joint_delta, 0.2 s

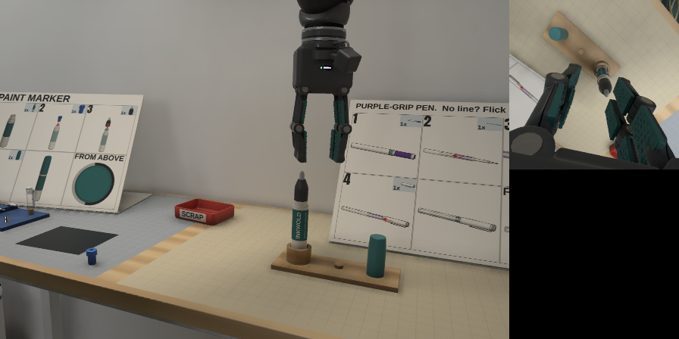R joints 157 -12 12 99 6 -56 137, 712 -21 192, 0 -1 -100, -82 57 -1, 43. Torso joints 405. Camera 272 -453 269, 59 79 -18, 81 -59 2

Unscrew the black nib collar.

R506498515507502505552500
